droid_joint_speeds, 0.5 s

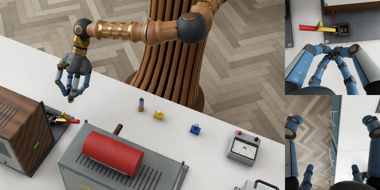R joints -3 107 81 122 79 93 103, 387 -634 1232, 16 1 -99, 72 -69 11, 195, tips 0 -110 179, 109 0 179, 0 109 179, -109 0 179. L joints 2 90 -105 88 -120 73 45, 739 -192 1011, 49 -4 -87, 55 -76 34, 18, tips 0 17 178, 19 0 178, 0 -20 179, -19 0 178. Torso joints 400. Camera 1439 402 2119, -58 -22 -78, -42 91 5

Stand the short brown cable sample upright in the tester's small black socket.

[-0.01, 0.00, 0.00, 0.01, 0.00, 0.00, 0.00, 0.00, 0.000, 0.000, 0.000, 0.000, 0.000, 0.000, 0.000, 0.000, 0.000, 0.000, 0.000, 0.000, -0.29, -0.10, 0.02, -0.53, 0.07, -0.08, -0.19, 0.99, 0.000, 0.000, 0.000, 0.000, 0.002, 0.000, -0.002, 0.001, -0.001, 0.000, 0.000, 0.000, 0.000]
